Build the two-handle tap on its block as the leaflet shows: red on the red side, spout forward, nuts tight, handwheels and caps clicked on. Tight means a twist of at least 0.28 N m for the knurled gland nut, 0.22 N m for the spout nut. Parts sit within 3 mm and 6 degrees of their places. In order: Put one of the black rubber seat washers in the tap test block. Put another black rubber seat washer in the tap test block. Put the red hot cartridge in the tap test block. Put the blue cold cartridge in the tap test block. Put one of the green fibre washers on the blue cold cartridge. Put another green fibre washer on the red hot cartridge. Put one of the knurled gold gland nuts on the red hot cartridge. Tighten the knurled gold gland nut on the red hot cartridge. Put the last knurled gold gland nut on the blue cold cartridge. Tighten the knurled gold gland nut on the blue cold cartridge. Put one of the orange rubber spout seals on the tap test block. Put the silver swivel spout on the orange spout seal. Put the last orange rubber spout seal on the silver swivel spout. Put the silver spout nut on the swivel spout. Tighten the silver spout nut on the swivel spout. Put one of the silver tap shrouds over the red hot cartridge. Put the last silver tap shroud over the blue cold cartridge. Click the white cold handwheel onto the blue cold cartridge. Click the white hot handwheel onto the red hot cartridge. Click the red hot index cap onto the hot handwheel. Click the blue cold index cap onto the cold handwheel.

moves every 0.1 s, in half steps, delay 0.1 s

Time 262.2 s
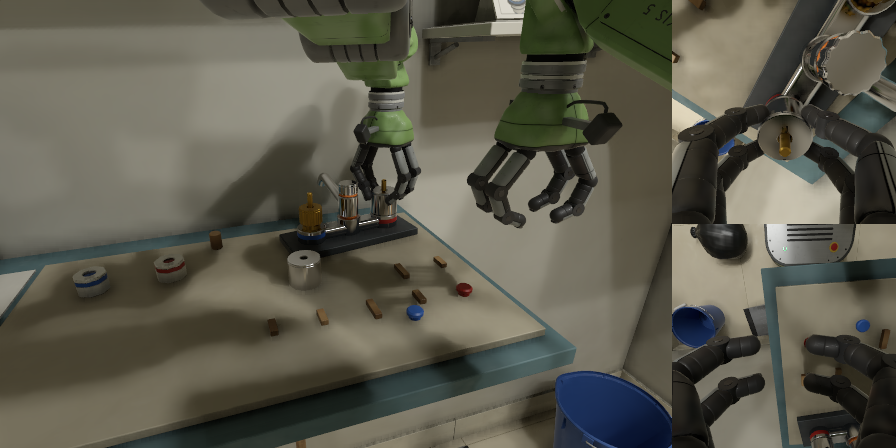C524 R556548363500600500403500475035t519474631i518525631m482524630r482475631e589511298 L520561425500600499419500558027t519522646i518479645m482477646r482524646e505490350

Lt499494498i502509497m502513496r502486496
Li502509497m502513496r502487496
Lt499495499i502507498m502510497r502490497
Lt500498499i501503499m501503499r501497499
L500500498500498500500t500501500i500499500m500499500r500501500
Lt500501500i500499500m500499500r500501500
L500498498500500500500t500502500i500498500m500498500r500502500
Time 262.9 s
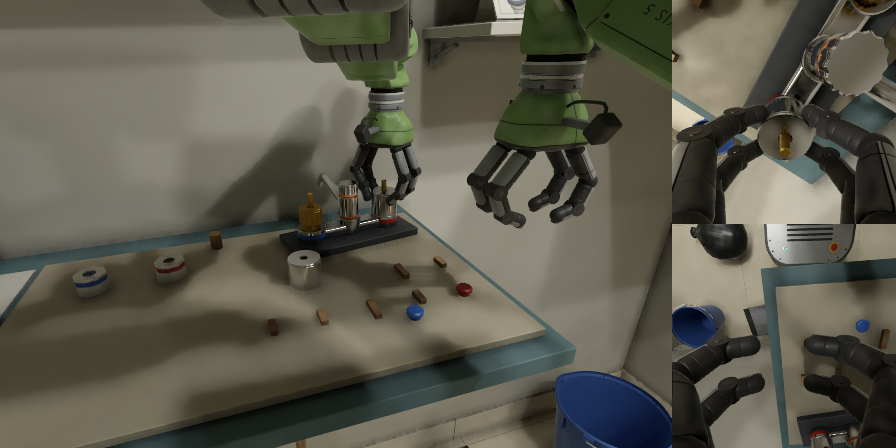C524 R556548363500600500403500475035t519474631i518525631m482524630r482475631e589511298 L520562425500600499418500557030t520523646i518478646m482475646r482525646e505490350

L500492498500502500500t500502500i500498500m500498500r500502500
L498484498t499506500i500493500m500494500r500505500
L496468497t499510500i500489500m500492500r500508500
L494454497t499509500r500506500
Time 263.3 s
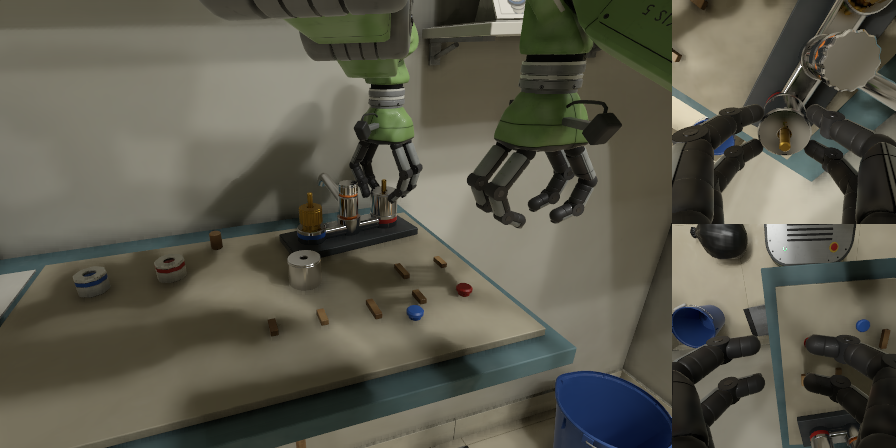C524 R556548363500600500403500475035t519474631i518525631m482524630r482475631e589511298 L520560425500600499419500558040t519528646i518473646m482471646r482529646e505490350

L490444490500498500500t500504500e495496495
L484444477500496500500i500498500
L471454456500494500500t500500501i500500501
L455468437498490500500
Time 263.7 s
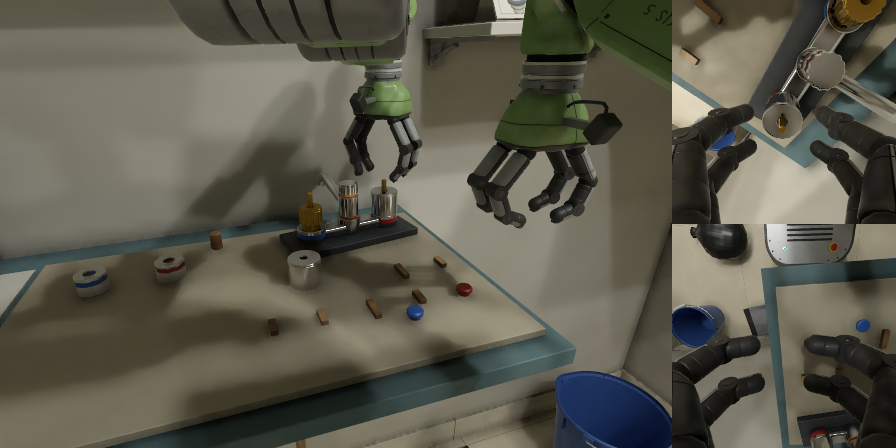C524 R556548363500600500403500475035t519474631i518525631m482524630r482475631e589511298 L518548423500600500418500557053t519534646i518465646m482466646r482534646e504490347

L438492419498488500500
L425510409498486500500
R498498498 L422524402496484499500
L426528403496482501500
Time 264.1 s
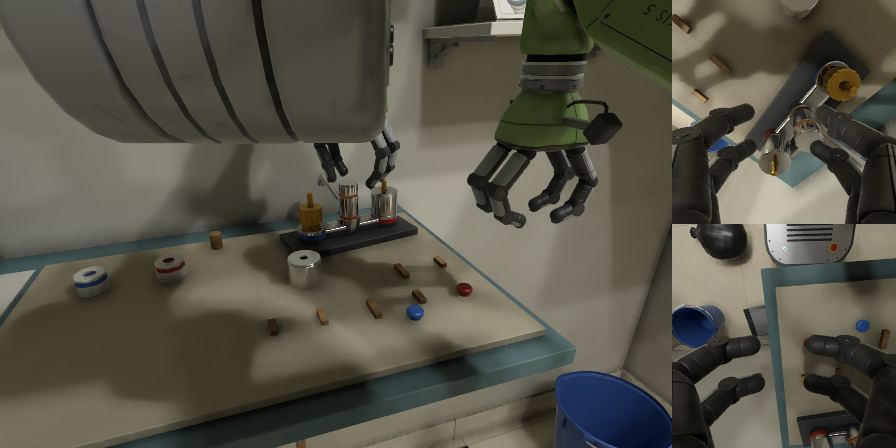C524 R556548363500600500403500475035t519474631i518525631m482524630r482475631e589511298 L504547406500600501413500549053t519535647i518466647m482466646r482534646e498498332

L433530410496484501500
L437532421498486502500
L449534436498490500500
L461538448498492500500
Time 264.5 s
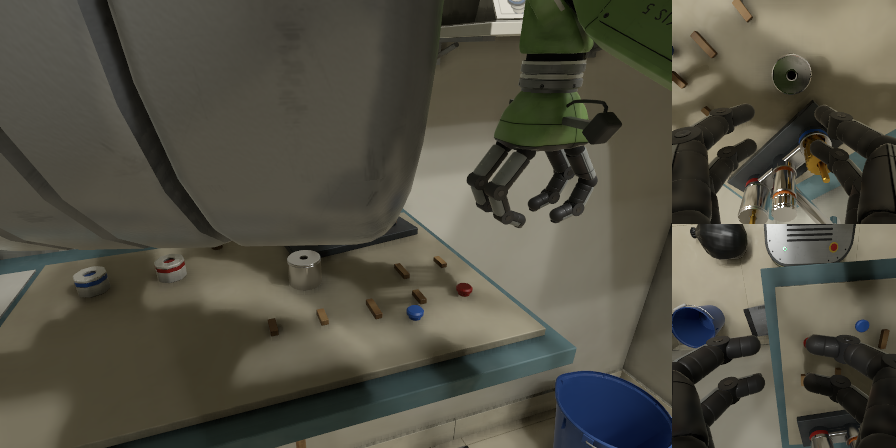C524 R556548363500600500403500475035t519474631i518525631m482524630r482475631e589511298 L491553388500600500408500539053t519535647i518466647m482466646r482534646e492506313

L472538462498494502500
L482536474498496502500
L495528485
L499518494
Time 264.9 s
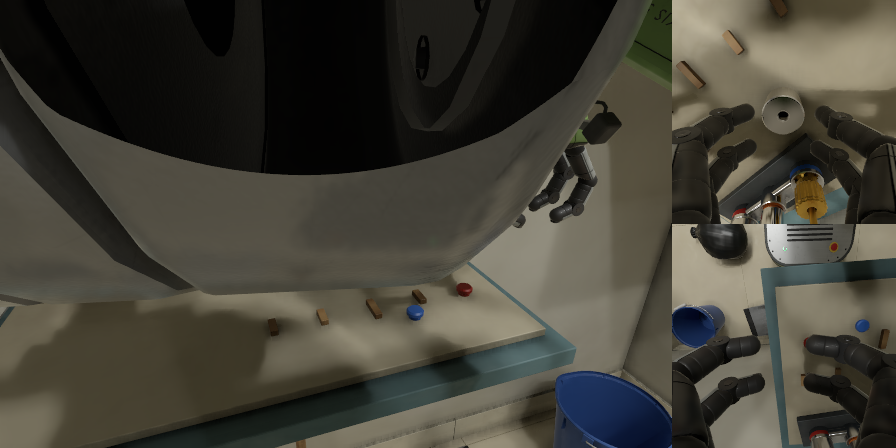C524 R556548363500600500403500475035t519474631i518525631m482524630r482475631e589511298 L486561381500600499406500535053t519535647i518466647m482466646r482534646e490511305

L500508498
hold
hold
L500504498
L500510498
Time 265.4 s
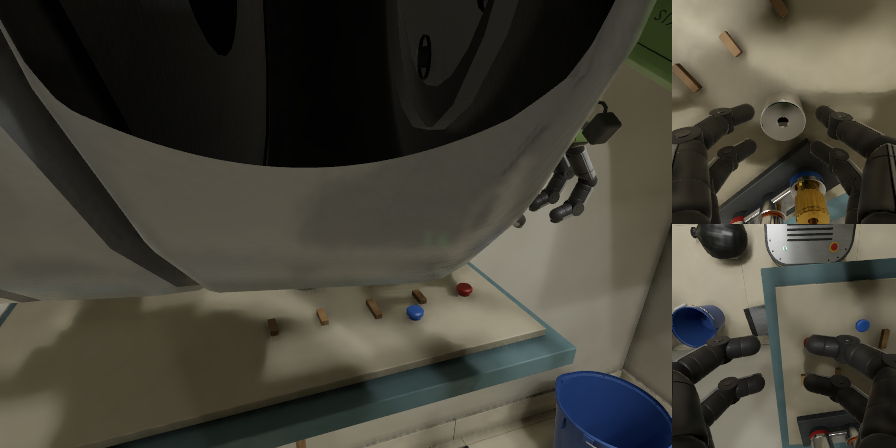C524 R556548363500600500403500475035t519474631i518525631m482524630r482475631e589511298 L486563381500600499406500535053t519535647i518466647m482466646r482534646e490512305

L502520500
L502526500
L502528498
L501524496
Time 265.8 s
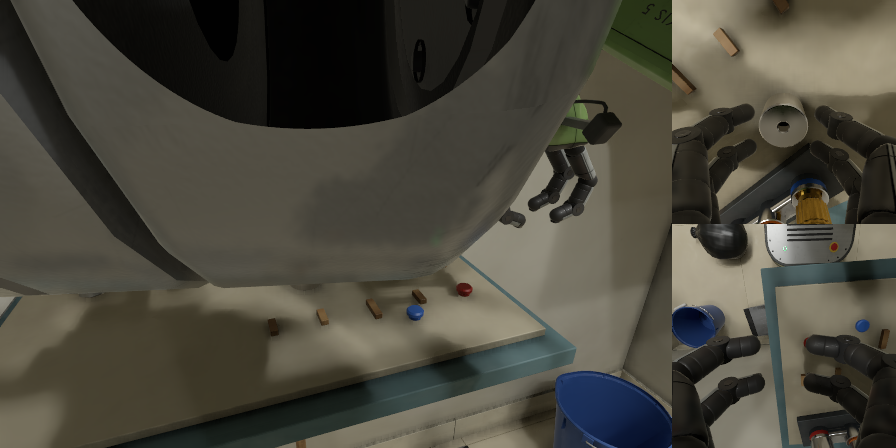C524 R556548363500600500403500475035t519474631i518525631m482524630r482475631e589511298 L486567381500600499406500535053t519535647i518466647m482466646r482534646e490514305

L500514498
L500508498
hold
hold
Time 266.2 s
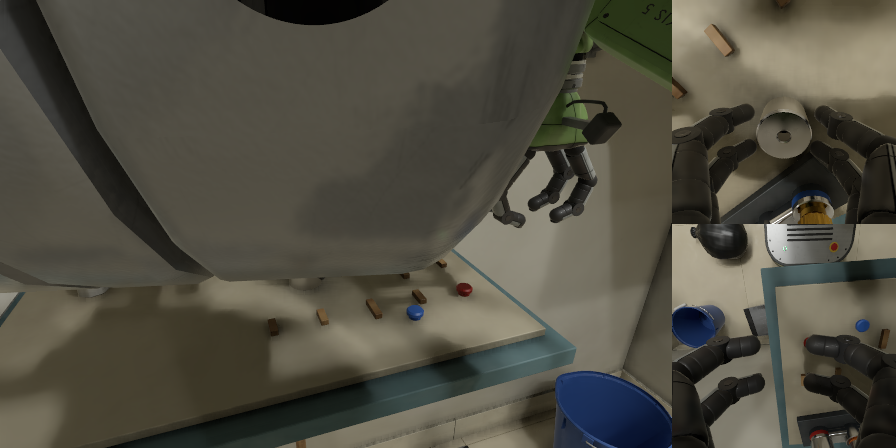C524 R556548363500600500403500475035t519474631i518525631m482524630r482475631e589511298 L486571381500600499406500535053t519535647i518466647m482466646r482534646e490516304

hold
L500498498500498500500t500494500i500506500m500505500r500495500
Lt500488500i500511500m500511500r500489500
Lt500496499i500506499m500506499r500494499
Lt500486496i500521494m500521495r500479494
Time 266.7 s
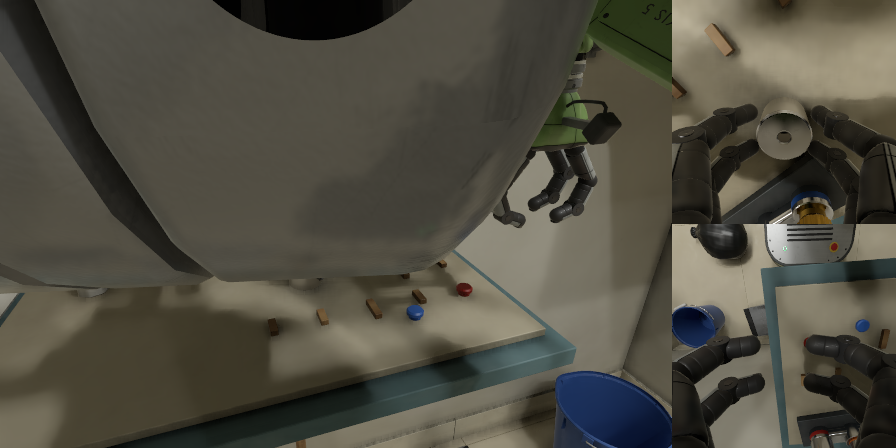C524 R556548363500600500403500475035t519474631i518525631m482524630r482475631e589511298 L486571381500600499406500534042t519529647i518471647m482470646r482529646e490516304

Lt500496500i500503500m500502501r500497500
Lt500499500i500503500m500501500r500498500
Lt500487496i500520494m500518494r500481494
L500498498t500477490i500535484m500534484r500466484
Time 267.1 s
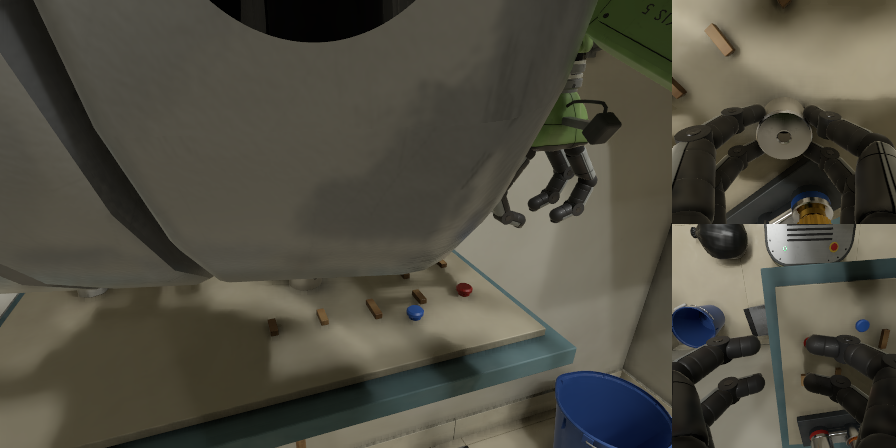C524 R556548363500600500403500475035t519474631i518525631m482524630r482475631e589511298 L486571381500600499406500534033t519524647i518476646m482476646r482524646e490516304

L500494498t500477490i500534483r500466484
L500490498t499480492i500530486m500528488r500470487
L500480498500502500500t499482493i500527488m500525489r500473489
L500470500t499484494i500525489m500524490r500475490
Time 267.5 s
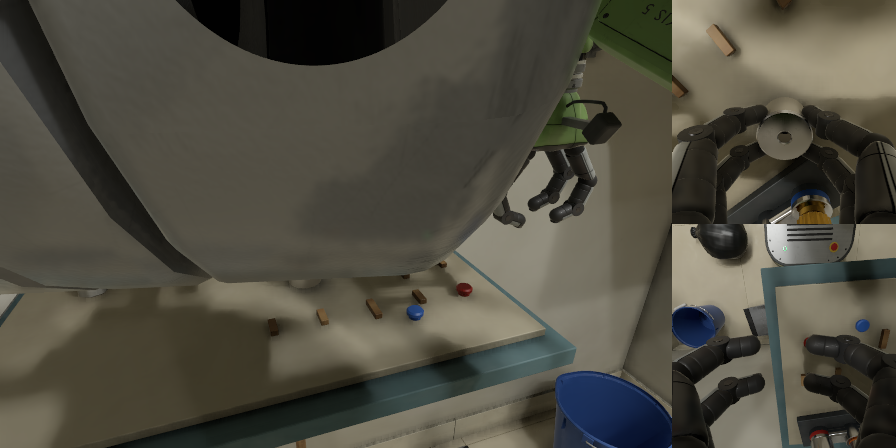C524 R556548363500600500403500475035t519474631i518525631m482524630r482475631e589511298 L486570381500600499406500534028t519522646i518478646m482479645r482523645e490515304

L501462508500502500500i500524490m500523491r500476491
L503458517500504500500t499485494m500522491
L503450527500508500500t499485495i500523491m500522492
L501446539500512500500m500521492
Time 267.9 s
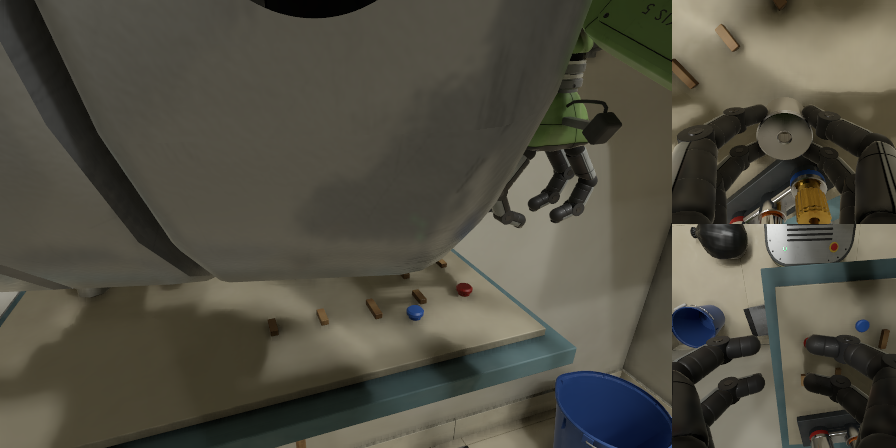C524 R556548363500600500403500475035t519474631i518525631m482524630r482475631e589511298 L486563383500600499407500536029t519523646i518478646m482478645r482523645e490512307

L498440553500514500500
L497438560500516500500
L498438565500516500500
L503444564500516500500r500477492
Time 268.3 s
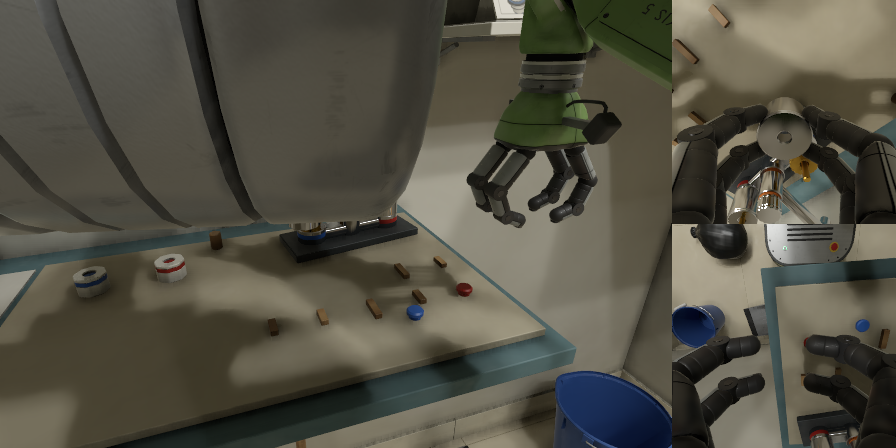C524 R556548363500600500403500475035t519474631i518525631m482524630r482475631e589511298 L486551394500600499411500546029t519523646i518478646m482478645r482523645e489504318

L505454560502516500500
L509466550502514500500
L508484536502510500500t500485495i500522491r500477491
L504498523502506500500m500520492
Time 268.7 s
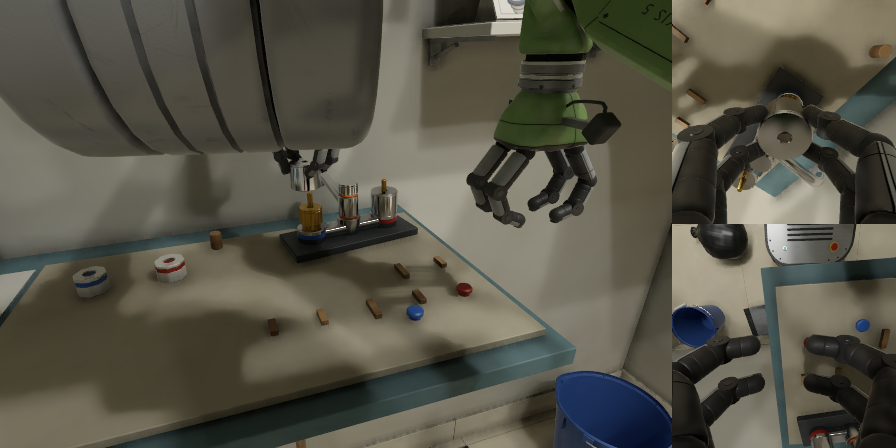C524 R556548363500600500403500475035t519474631i518525631m482524630r482475631e589511298 L487541407500600498417501555029t519523646i518478646m482478645r482523646e489495332

L500508510
L500510502t499486495
L500506498502500498500
hold
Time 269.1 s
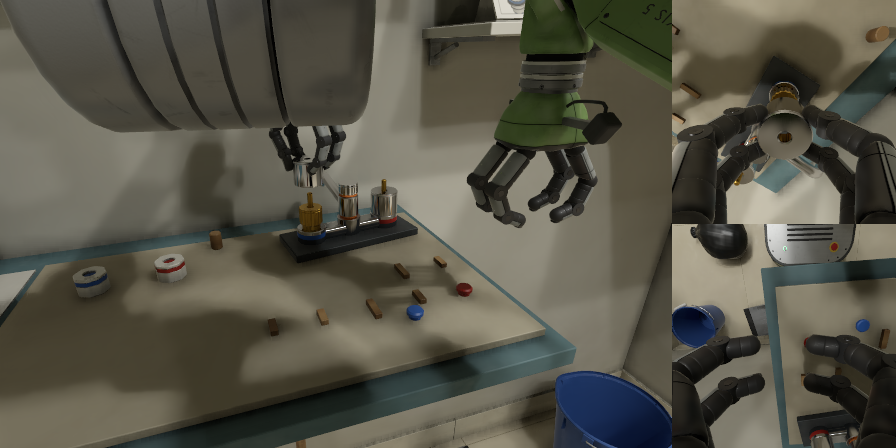C524 R556548363500600500403500475035t519474631i518525631m482524630r482475631e589511298 L487542411500600499418500558029t519523646i518478646m482478645r482523646e490494335

hold
L499504496
L499510496
L499518496
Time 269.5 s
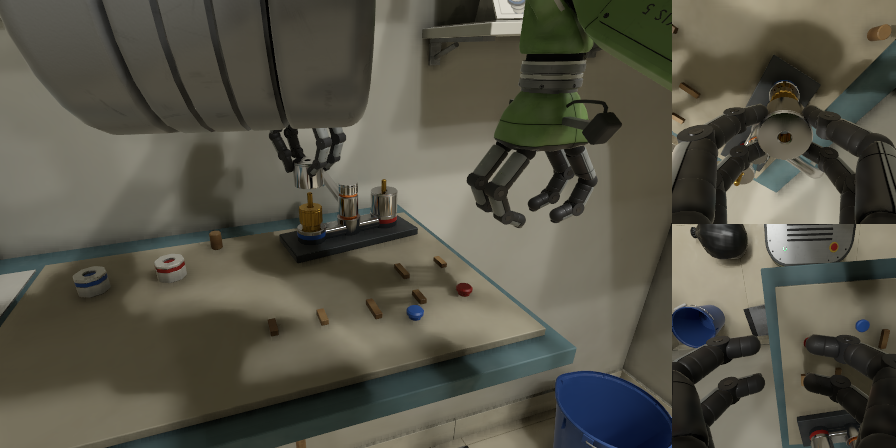C524 R556548363500600500403500475035t519474631i518525631m482524630r482475631e589511298 L487543410500600499418501558029t519523646i518478646m482478645r482523646e490495334

L501526496
L501536496
L500544498
L500546500
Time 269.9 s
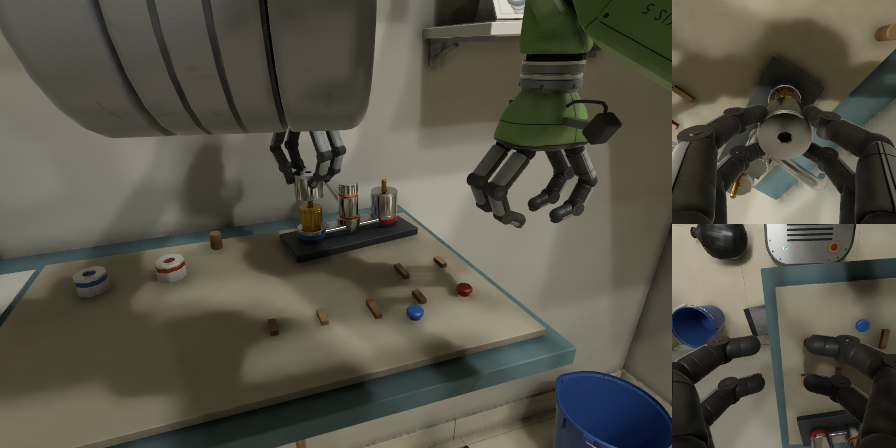C524 R556548363500600500403500475035t519474631i518525631m482524630r482475631e589511298 L487549410500600499418501558029t519523646i518478646m482478645r482523646e490498334

L500544502
L500538500
L502528498
L500518498
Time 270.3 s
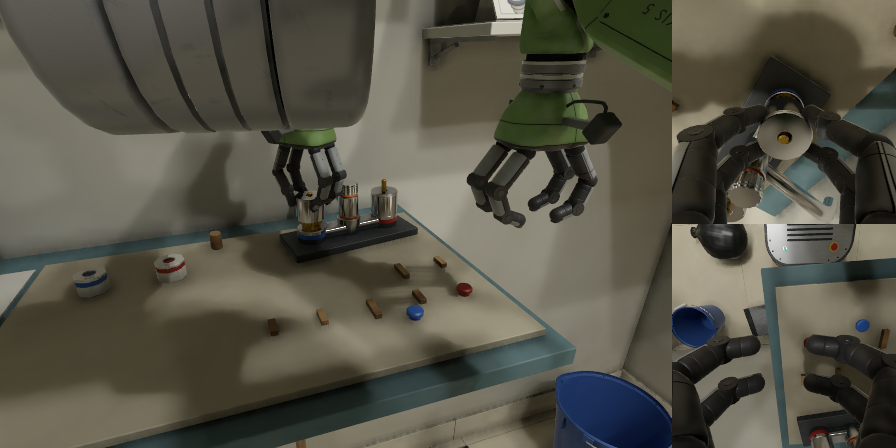C524 R556548363500600500403500475035t519474631i518525631m482524630r482475631e589511298 L487558410500600499418501558029t519523646i518478646m482478645r482523646e490502334

L500512498
hold
hold
hold
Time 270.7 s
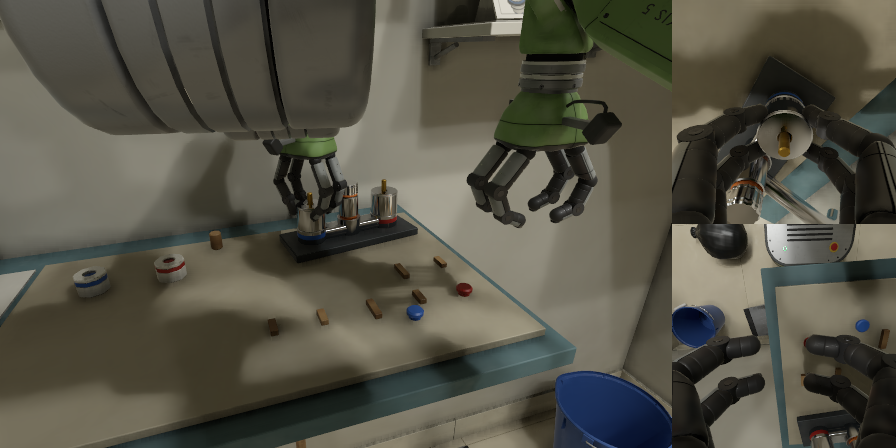C524 R556548363500600500403500475035t519474631i518525631m482524630r482475631e589511298 L487562410500600499418501558029t519523646i518478646m482478645r482523646e490504333

L500500498t500493498i500512497m500511497r500488497
L501500496t500499500i500501500m500501500r500499500
Lt500501500i500499500m500499500r500501500
Lt500501500i500499500m500499500r500501500
L498494498t500502500i500498500m500498500r500501500
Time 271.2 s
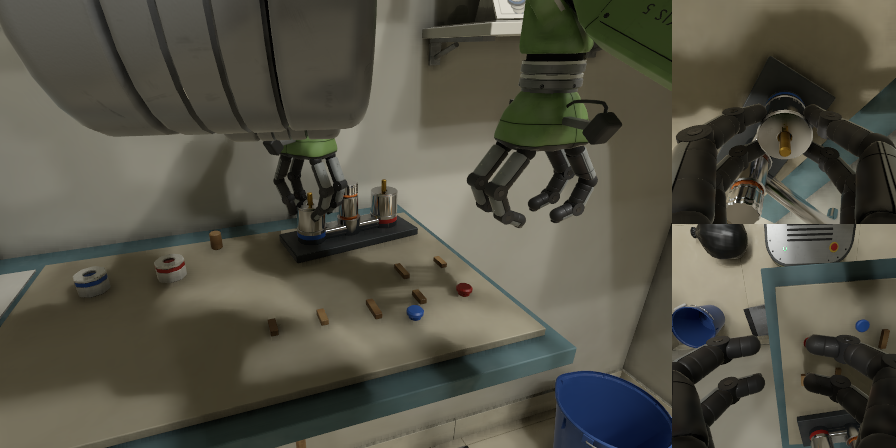C524 R556548363500600500403500475035t519474631i518525631m482524630r482475631e589511298 L487561410500600499418500558032t519525646i518476646m482477646r482525646e490504333

L498486498t500502500i500498500m500498500r500502500
L499468496t499506500i500493500m500493500r500506500
L497454493
L487452492500498500500
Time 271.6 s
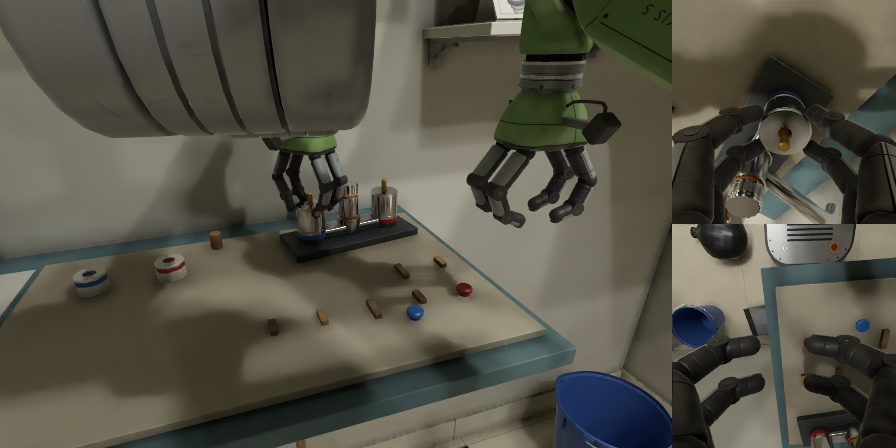C524 R556548363500600500403500475035t519474631i518525631m482524630r482475631e589511298 L487559410500600499418501558039t519528646i518473646m482473646r482528646e490503333

L476460489500496500500
L456474484500492500500
L435486476500488500500
L411496463498484500500
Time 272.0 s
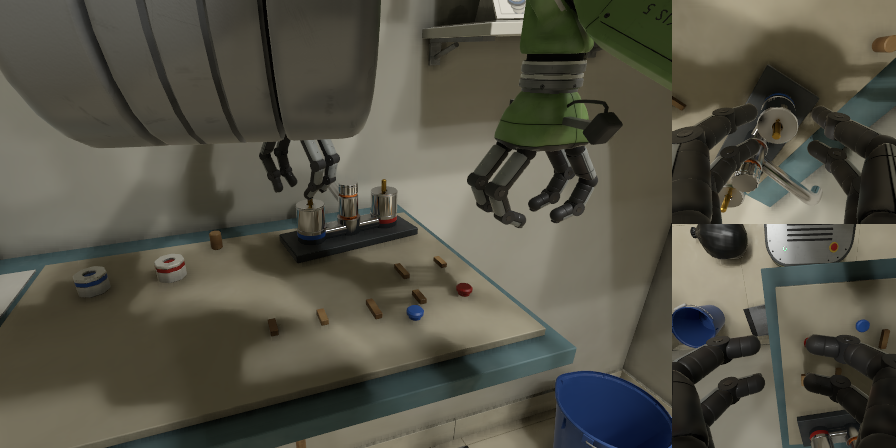C524 R556548363500600500403500475035t519474631i518525631m482524630r482475631e589511298 L482550408500600500417500555047t518532646i518469646m482469646r482531646e487500331

L394502456498480500500
L383508452500478502500
L379512451500478502500
L381516450500478500500
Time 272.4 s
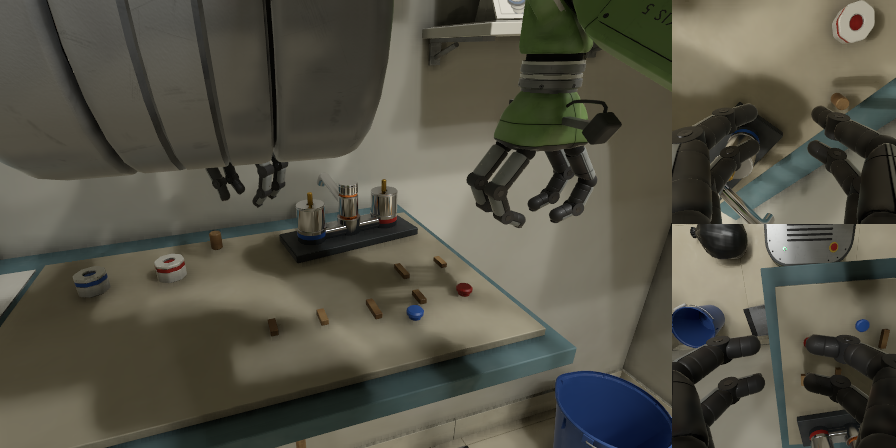C524 R556548363500600500403500475035t519474631i518525631m482524630r482475631e589511298 L461551399500600499410500543047t518532646i518468646m482469646r482531646e479502325

L383518448500478500500
L383522450500478502500
L384524456500478502500
L395524462500480502500
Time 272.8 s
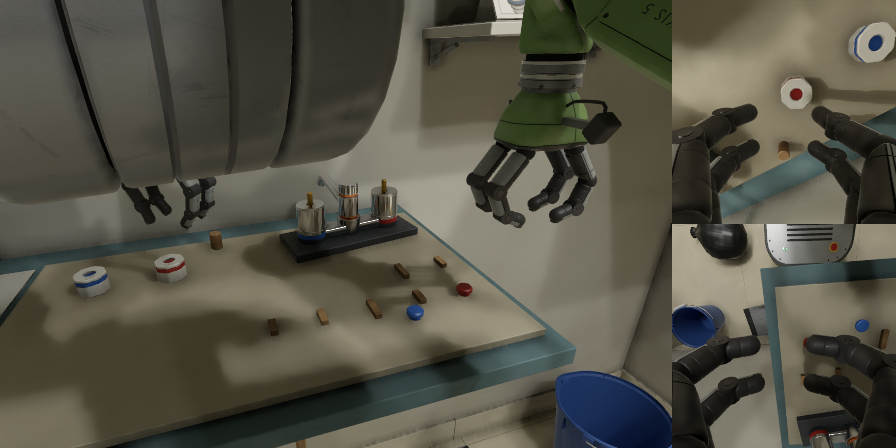C524 R556548363500600500403500475035t519474631i518525631m482524630r482475631e589511298 L435555389501600499404501528047t518532646i518468646m482469646r482531646e470504320

L408522467500482502500
L426520472500484502500
L440520475500488502500
L457524480502492502500
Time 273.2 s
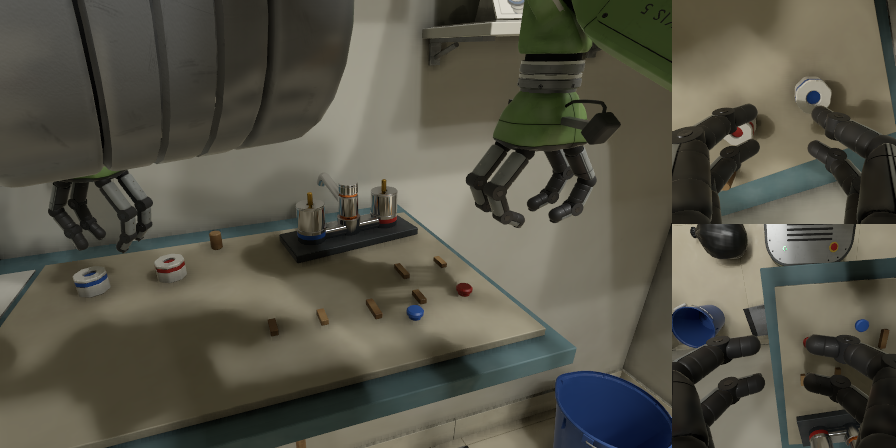C524 R556548363500600500403500475035t519474631i518525631m482524630r482475631e589511298 L415560381501600499401501514047t518532646i518468646m482469646r482532646e460504320

L472524487502494502500
L487520495
L494514499
L500508500
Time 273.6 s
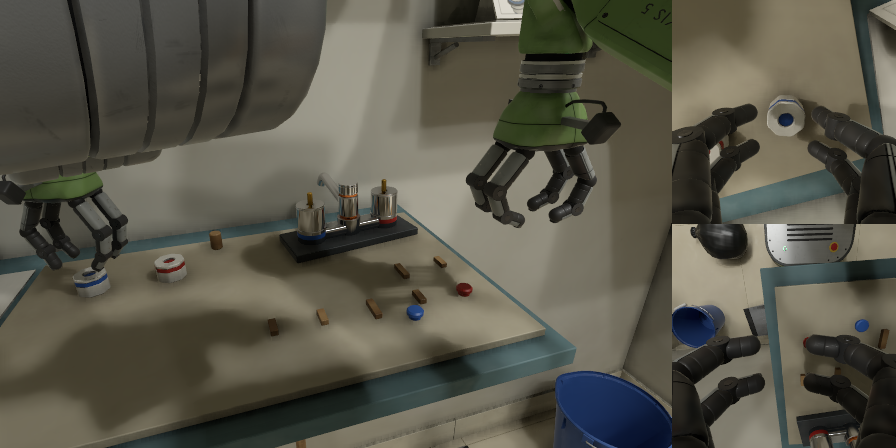C524 R556548363500600500403500475035t519474631i518525631m482524630r482475631e589511298 L407565378501600499400501510047t518532646i518468646m482469646r482532646e457506319

hold
hold
hold
hold
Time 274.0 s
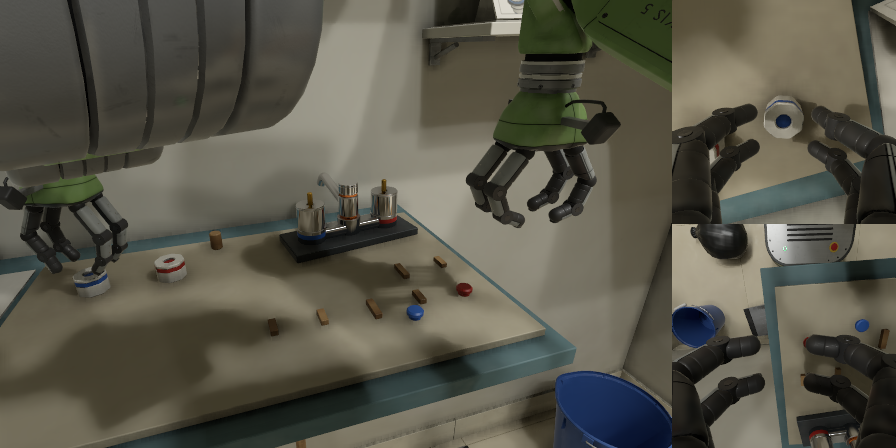C524 R556548363500600500403500475035t519474631i518525631m482524630r482475631e589511298 L407567379500600499400501510047t518532646i518468646m482469646r482532646e457506319

hold
L504498499
hold
hold
L502498498
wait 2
L500502498
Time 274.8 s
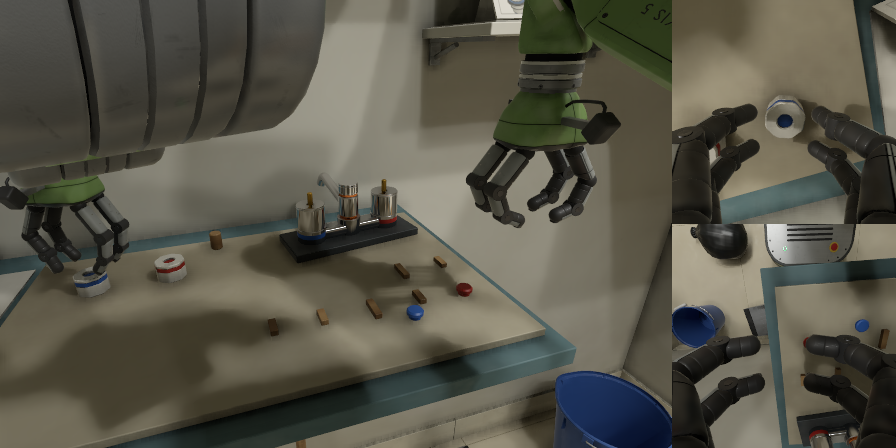C524 R556548363500600500403500475035t519474631i518525631m482524630r482475631e589511298 L408567379500600499400500510047t518532646i518468646m482469646r482532646e457506319

L500508500
L500518500
L502524498
L502524498
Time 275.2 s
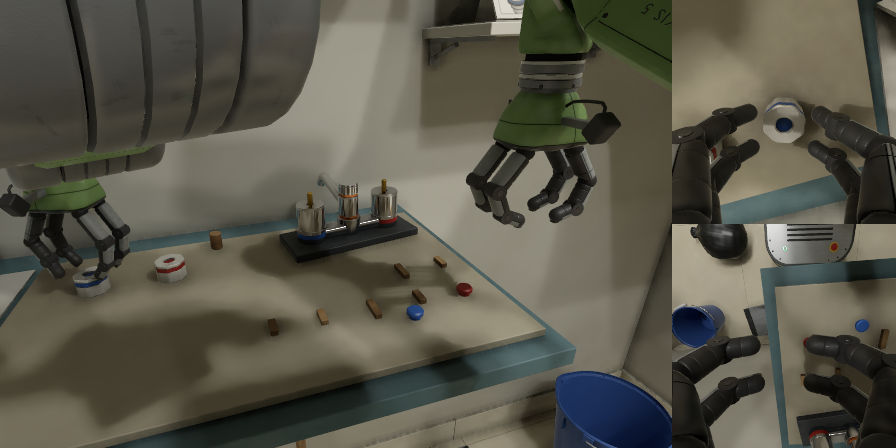C524 R556548363500600500403500475035t519474631i518525631m482524630r482475631e589511298 L407570379501600499400501510047t518532646i518468646m482469646r482532646e457507319

L503520496
L500514498
L500508498
L500502498
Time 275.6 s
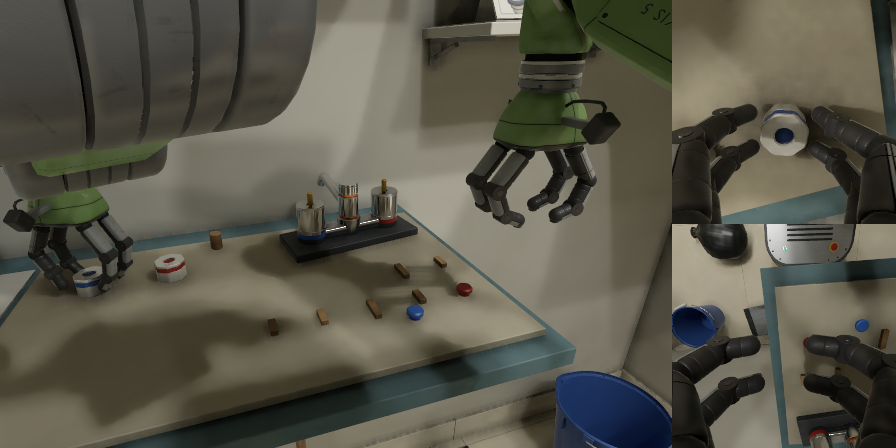C524 R556548363500600500403500475035t519474631i518525631m482524630r482475631e589511298 L407574379501600499400501510047t518532646i518468646m482469646r482532646e457508319

L502500498
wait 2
L500498498t500498500i500502500m500502500r500498500
L500498498500498500500t500492500i500508500m500507500r500492500
Lt500489500i500512500m500511500r500489500
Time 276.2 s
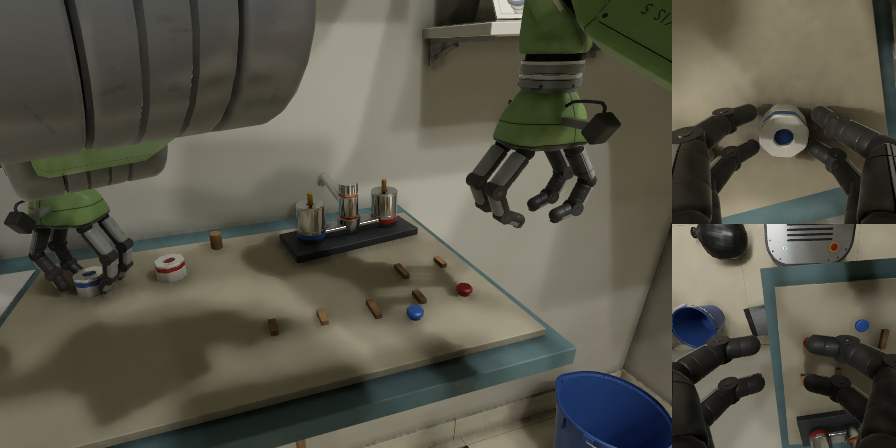C524 R556548363500600500403500475035t519474631i518525631m482524630r482475631e589511298 L407575379500600499400500510047t518531646i518469646m482469646r482531646e457508319

L502498498500500500500t500489500i500512500m500511500r500489500
Lt500498499i500504499m500504499r500496499
Lt500489496i500517494m500516494r500483494
Lt500477490i500532484m500531485r500469485
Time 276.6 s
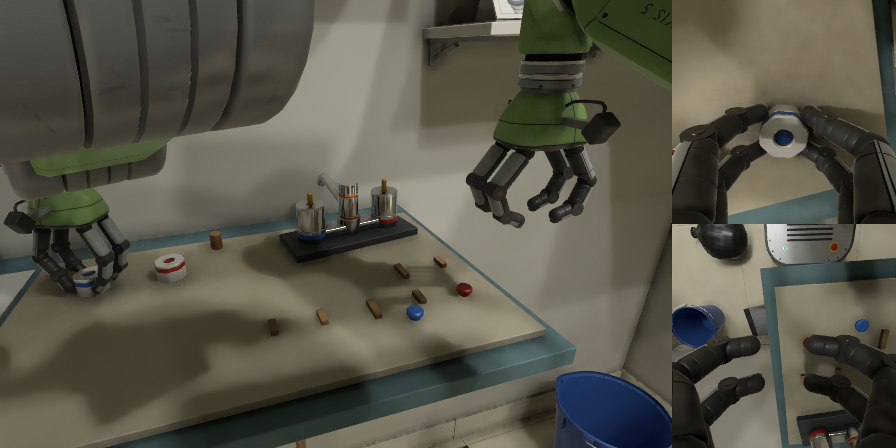C524 R556548363500600500403500475035t519474631i518525631m482524630r482475631e589511298 L407574379501600499400501509028t518522647i518478647m482478646r482521646e457508319

Lt500477490
L500494498t500480492i500527488m500526489r500474488
L500488500t499483492i500526488r500474488
L502480500
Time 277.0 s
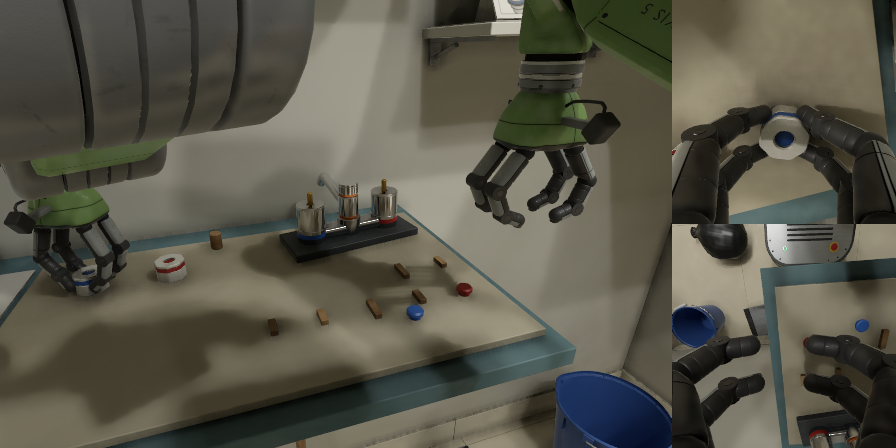C524 R556548363500600500403500475035t519474631i518525631m482524630r482475631e589511298 L407574379501600499400501509020t519518645i518482645m482482644r482518645e457508319

L508472501500502500500
L521468506500504500500
L533466510500506500500
L545468512500506500500
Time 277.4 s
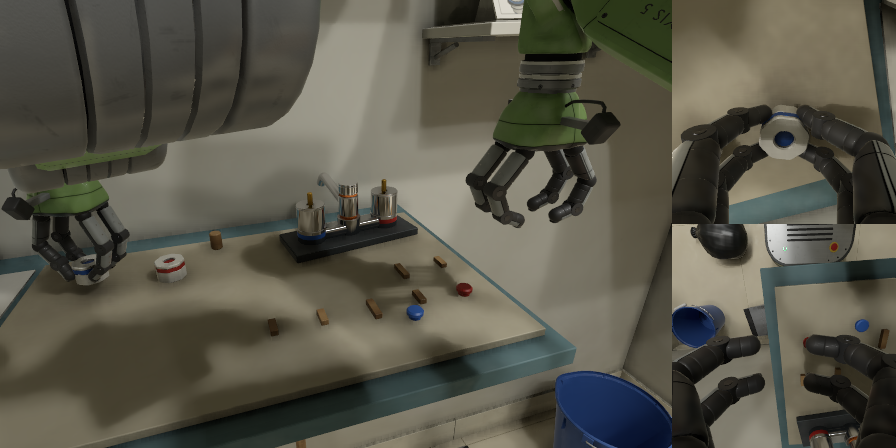C524 R556548363500600500403500475035t519474631i518525631m482524630r482475631e589511298 L409569380500600499401500511020t519518645i518482645m482482645r482518645e458507319

L556470516500508500500t499480491i500530485m500529486r500470485
L565470522500510500500t499477489i500534482m500532483r500466482
L572466528500512500500t499475487i500537479m500536480r500463479
L582464531498512500500
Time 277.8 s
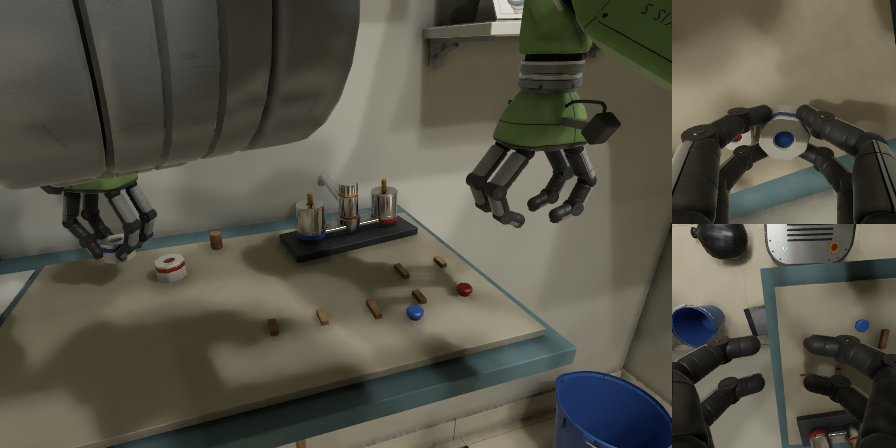C524 R556548363500600500403500475035t519474631i518525631m482524630r482475631e589511298 L420563384500600500401500517020t519518645i518482645m482482645r482518645e463506319

L591464535498514498500
L601464537500516498500i501537479r501463479
L609464538500518498500
L615466539500518500500
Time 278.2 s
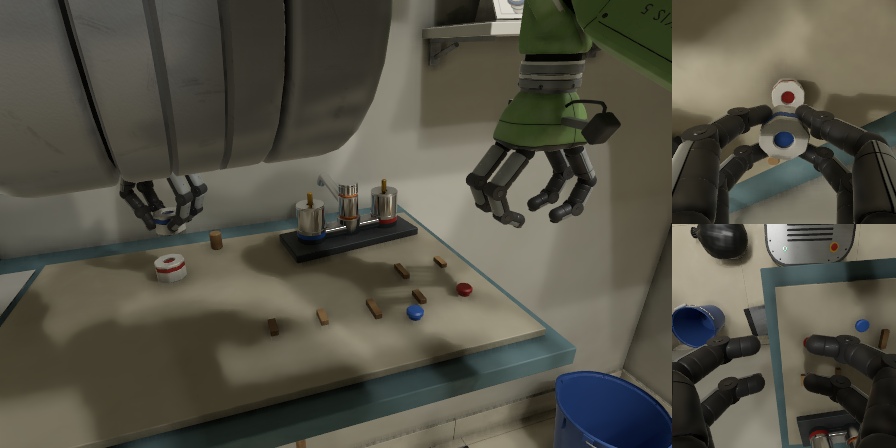C524 R556548363500600500403500475035t519474631i518525631m482524630r482475631e589511298 L438556391500600499404500527019t520517644i518482645m482482645r482518645e471503322

L615470539498516498500
L613474539498516498500t498478490i501534482m501532483r501466482
L609476536500516498500t498477489i501535481m501534482r501465481
L598476532500516498500t498483492i501528486m501527487r501472486
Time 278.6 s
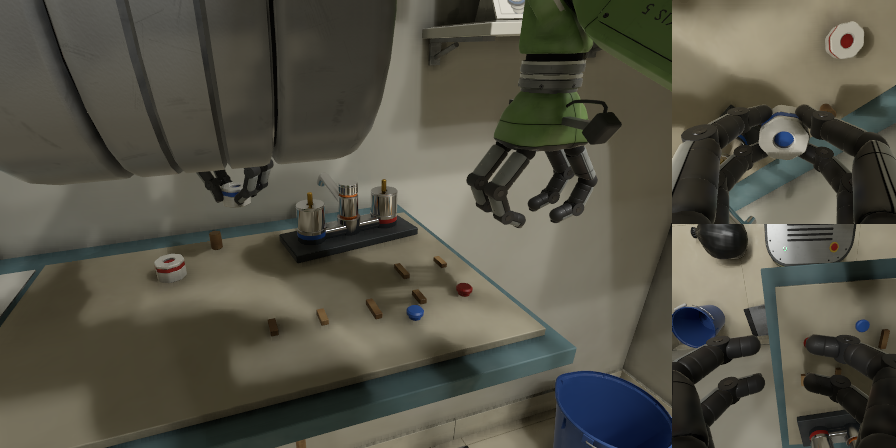C524 R556548363500600500403500475035t519474631i518525631m482524630r482475631e589511298 L462549401500600499408500538019t520517644i518482645m482482645r482518645e480499327

L584478528500514498500t498482491i501530485m501528486r501470485
L571482525500510500500t498482492i501528486m501527487r501472486
L557486521502508500500t499484493i501526488m501525489r501474488
L540496514502508498500i501526488m501525489r501474488
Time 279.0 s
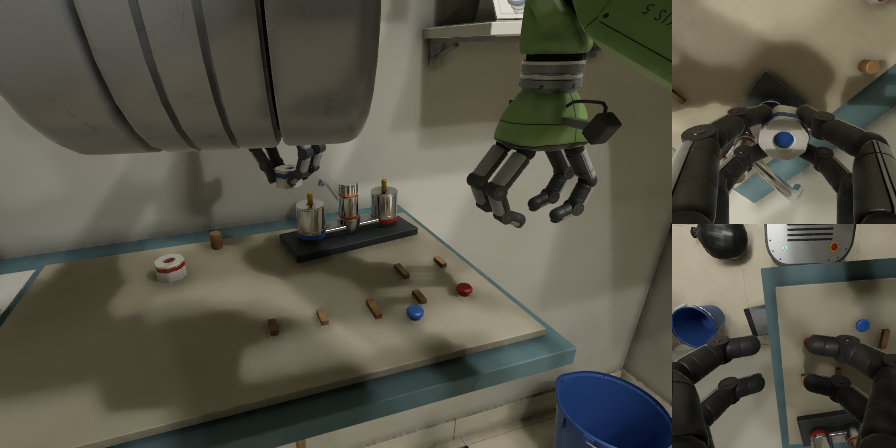C524 R556548363500600500403500475035t519474631i518525631m482524630r482475631e589511298 L481545408499600498412500547020t519517645i518482645m482482645r482518645e487495332

L525506507i501526488m501525489r501474488
L512512500i501526488m501525488r501474488
L504510499i502526488m502525488r502474488
L500506498i502526488m502525488r502474488
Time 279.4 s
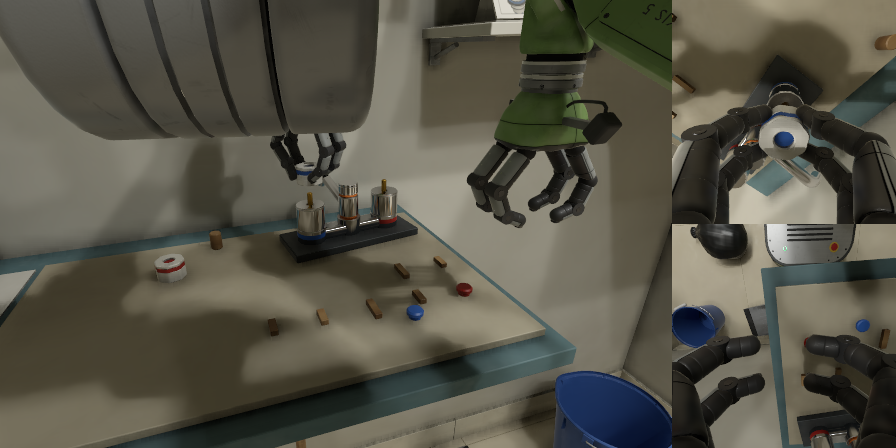C524 R556548363500600500403500475035t519474631i518525631m482524630r482475631e589511298 L487546410500600499414500551020t519517645i518482645m482482645r482518645e490495333

Li502526488m502525488r502474488
Lt498484493i502526488m502525488r502474488
Li502526488m502525488r502474488
Li502526488m502525488r502474488
Li502526488m502525488r502474488
L499498496i502526488m502525488r502474488
L497498495i502526488m502525488r502474488
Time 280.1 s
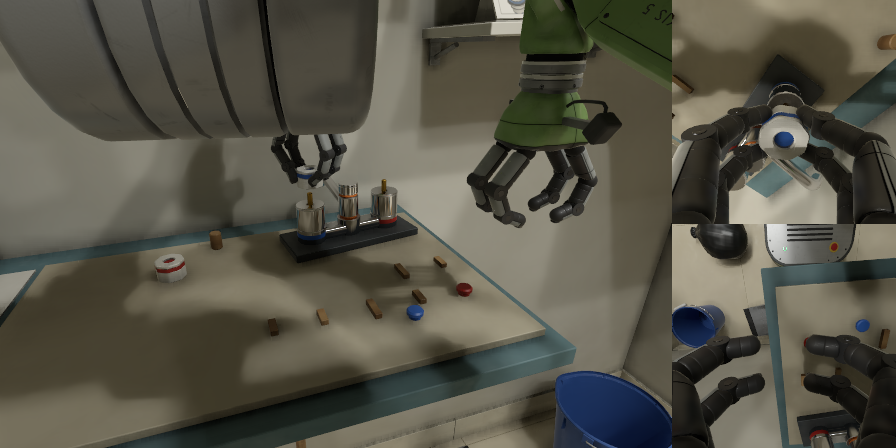C524 R556548363500600500403500475035t519474631i518525631m482524630r482475631e589511298 L488547410500600499414500550020t519518645i518482645m482482645r482518645e490495333

Li502526488m502525488r502474488
Li502526488m502525488r502474488e500528510
Li502526488m502525488r502474488
Li502526488m502525488r502474488
